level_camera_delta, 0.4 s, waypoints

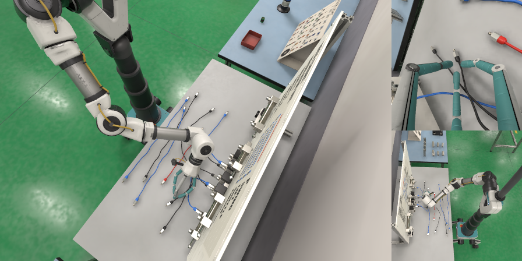R -72 995 99, -40 68 -61, 38 73 57, 19, tips 0 -16 199, 14 9 199, -14 8 200. Base. Camera 1038, 2 92 39, 100 -2 0

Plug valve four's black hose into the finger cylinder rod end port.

R494528481500500500499t500500500i500500500m500501500 B500501500
